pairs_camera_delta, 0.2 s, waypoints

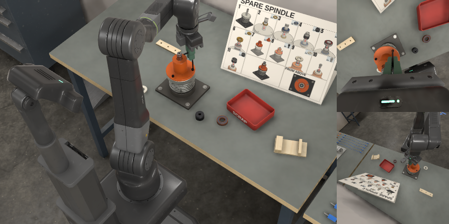R 81 -206 1626, 9 62 78, 46 67 -58, 4. Base. Camera 1349, -9 -62 -78

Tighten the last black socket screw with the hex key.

position x=+0 y=-1 z=+6 rotation rx=+4.7 ry=+32.4 rz=+40.7 grip=-4 | base forward=+0 left=+0 turn_left=+0.0
